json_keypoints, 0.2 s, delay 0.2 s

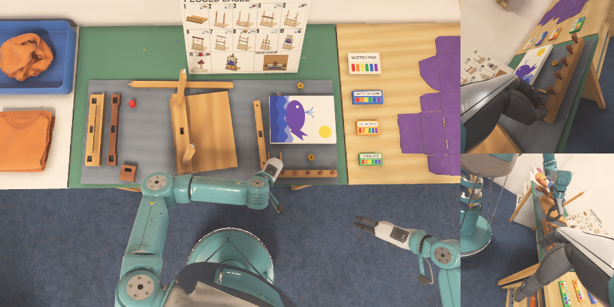R 410 -321 140, 0 0 -100, 16 99 0, 96, tips 15 -12 123, 21 106 124, 4 106 125. L 478 41 64, 0 0 -100, -99 14 0, 6, tips 15 -36 124, 24 -56 125, 6 -58 125. Base. Camera 306 129 1154, 16 6 -98, 37 -93 0
{"right": {"points": [410.4, -320.7, 259.6, 400.8, -378.0, 139.7, 419.1, -263.4, 139.6], "thumb": [15.1, -11.9, 123.1], "index": [21.2, 105.6, 124.2], "middle": [4.1, 106.2, 125.3]}, "left": {"points": [478.1, 40.9, 184.3, 464.7, 42.7, 64.4, 490.4, 39.0, 64.3], "thumb": [15.3, -35.8, 123.8], "index": [24.0, -55.7, 125.5], "middle": [6.2, -58.0, 124.9]}, "base": [0.0, 0.0, 0.000]}

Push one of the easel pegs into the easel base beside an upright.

{"right": {"points": [410.4, -320.8, 259.6, 400.8, -378.0, 139.6, 419.1, -263.5, 139.6]}, "left": {"points": [478.1, 40.9, 189.8, 467.7, 42.3, 69.9, 487.5, 39.4, 69.8], "thumb": [16.1, -41.5, 122.0], "index": [23.4, -52.4, 124.2], "middle": [6.2, -55.2, 123.6]}, "base": [-0.3, 0.0, 0.001]}
